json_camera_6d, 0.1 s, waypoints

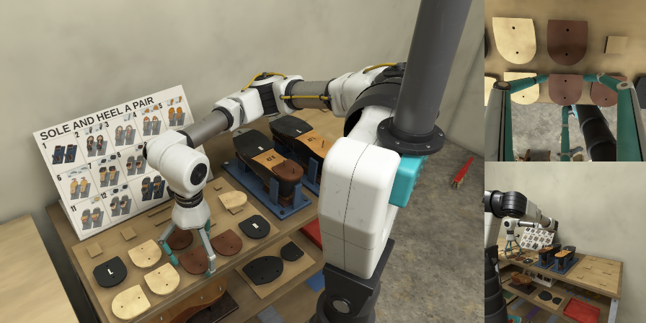R -113 240 984, 0 78 62, 99 -9 12, 87, tips 0 -50 200, 43 25 199, -43 25 200. Base. Camera 823, 0 -78 -62
{"arm": {"position": [-0.113, 0.240, 0.984], "rotation": [-0.148, -0.614, 0.776, 0.989, -0.093, 0.115], "gripper": 0.087, "thumb": [0.000, -0.050, 0.200], "index": [0.043, 0.025, 0.199], "middle": [-0.043, 0.025, 0.200]}, "base": [0.000, 0.000, 0.000]}

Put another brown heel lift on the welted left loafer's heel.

{"arm": {"position": [-0.113, 0.239, 0.984], "rotation": [-0.147, -0.609, 0.779, 0.989, -0.093, 0.114], "gripper": 0.077, "thumb": [0.000, -0.044, 0.200], "index": [0.038, 0.022, 0.199], "middle": [-0.039, 0.023, 0.200]}, "base": [0.000, 0.000, 0.000]}
